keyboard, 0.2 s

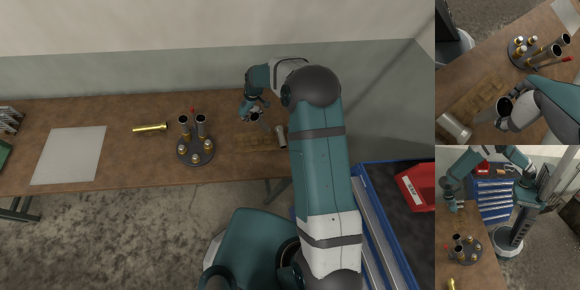R 169 727 547, 59 80 13, -80 60 -8, 26, tips 15 19 124, 16 74 125, 7 45 63. Base. Camera 1737, 0 88 48, 100 0 0

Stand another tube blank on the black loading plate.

> a10 r30 w4 i3 e5 j1 x15
